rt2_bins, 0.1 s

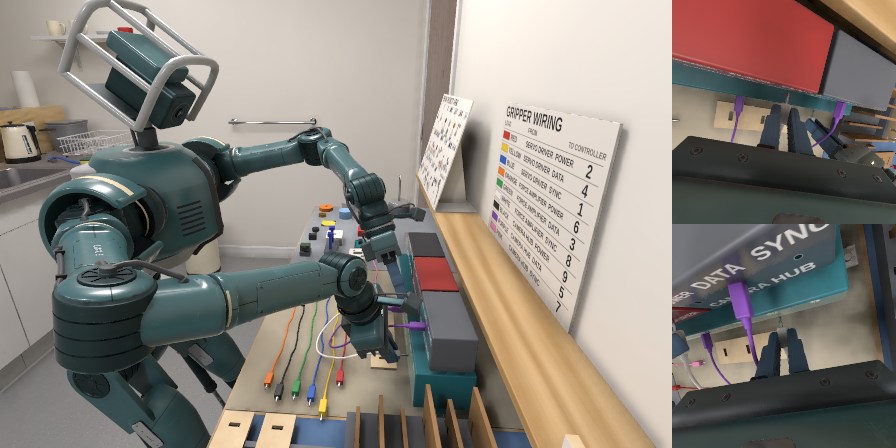R 534 -211 50, 39 27 -88, -1 -95 -30, 11. L 557 -109 112, 35 -33 -88, -1 -94 34, 11. Base. Camera 492 -765 506, -9 93 -36, 100 9 -1

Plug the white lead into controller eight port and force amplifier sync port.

0 132 128 128 128 128 128 255 132 128 128 128 128 128 255 128 128 128
